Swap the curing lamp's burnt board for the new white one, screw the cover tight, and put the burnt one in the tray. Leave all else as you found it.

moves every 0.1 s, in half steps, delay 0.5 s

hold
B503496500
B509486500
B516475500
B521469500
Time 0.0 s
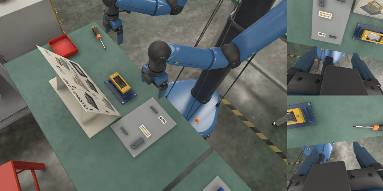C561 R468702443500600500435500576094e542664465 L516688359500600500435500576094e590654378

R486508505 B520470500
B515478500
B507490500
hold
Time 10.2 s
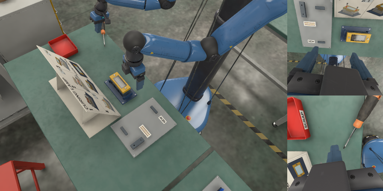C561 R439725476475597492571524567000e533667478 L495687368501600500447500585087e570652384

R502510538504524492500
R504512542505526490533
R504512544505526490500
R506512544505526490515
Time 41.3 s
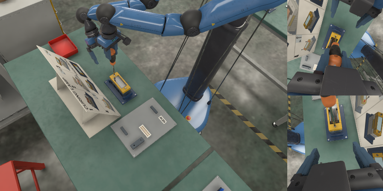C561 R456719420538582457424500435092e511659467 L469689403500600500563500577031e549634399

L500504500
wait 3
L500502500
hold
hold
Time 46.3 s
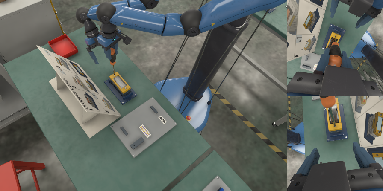C561 R456719420538582457424500435092e511659467 L469689403500600499563501577031e549634399

L500502500
L500504500
hold
L500504500500496500500
L500504500500490500500
L502504500500486500500
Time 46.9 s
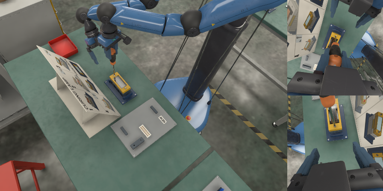C561 R456719420538582457424500435092e511659467 L469689403500600499563501577031e549634399

L500504500500484500500
L500504500500484500500
L500504500500484500500
L500504500500484500500
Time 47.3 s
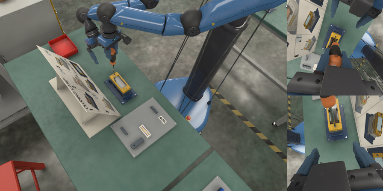C561 R456719420538582457424500435092e511659467 L469689403500600499562501579031e549634399

L500504500500484500500
L500504500500484500500
L500502500500484500500
L500504500500484500500
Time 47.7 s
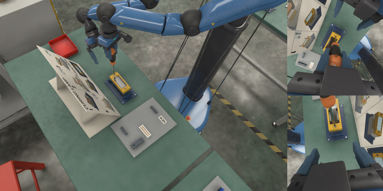C561 R456719420538582457424500435092e511659467 L469689403500600499552501585031e549633399

L500504500500484500500
L500504500500484500500
L500504500500484500500
L504504500500484502500
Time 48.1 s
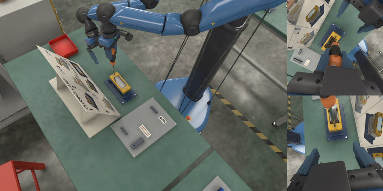C561 R456719420538582457424500435092e511659467 L469689403500600499541501591031e548633399

L504504500500484502500
L500504500500484500500
L502504500500484500500
L500504500500484500500
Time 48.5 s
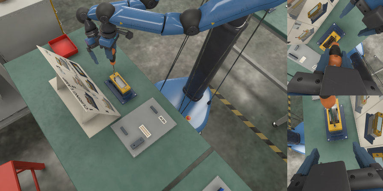C561 R456719420538582457424500435092e511659467 L469689403501600499530501595031e548633399

L502504500500484500500
L502504500500484500500
L502504500500484500500
L498504500500484498500
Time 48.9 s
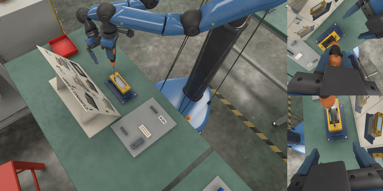C561 R456719420538582457424500435092e511659467 L469689403500600499518501598031e549634399

L498504500500484498500
L502504500500484500500
L500504500500484500500
L500504500500484500500
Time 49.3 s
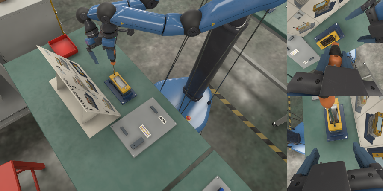C561 R456719420538582457424500435092e511659467 L469689403500600499506501600031e549634399

L500504500500484500500
L500504500500484500500
L500504500500484500500
L500504500500484500500
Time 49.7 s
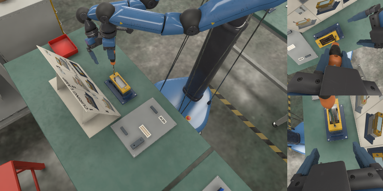C561 R456719420538582457424500435092e511659467 L469689403501600499494501600031e548633399

L504504500500484502500
L504504500500484502500
L502504500500484500500
L502504500500484500500
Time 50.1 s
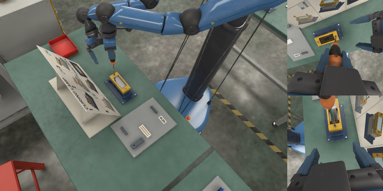C561 R456719420538582457424500435092e511659467 L469689403501600499481502598031e548632399

L502504500500484500500
L498504500500484498500
L498504500500484498500
L502504500500484500500
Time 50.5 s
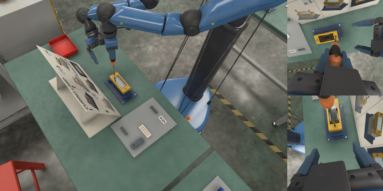C561 R456719420538582457424500435092e511659467 L469689403501600499470501595031e548633399

L500504500500484500500
L502504500500484500500
L502504500500484500500
L502504500500484500500
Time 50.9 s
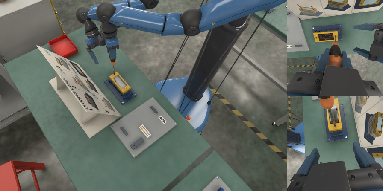C561 R456719420538582457424500435092e511659467 L469689403501600499458502591031e548632399

L502504500500484500500
L502502500500484500500
L502502500500484500500
L502504500500484500500
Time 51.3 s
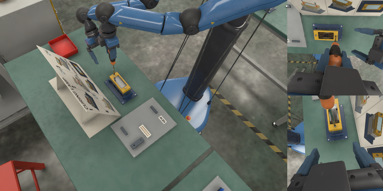C561 R456719420538582457424500435092e511659467 L469689403501600499448502585031e548633399

L502504500500484500500
L502504500500484500500
L498504500500484498500
L498504500500484498500
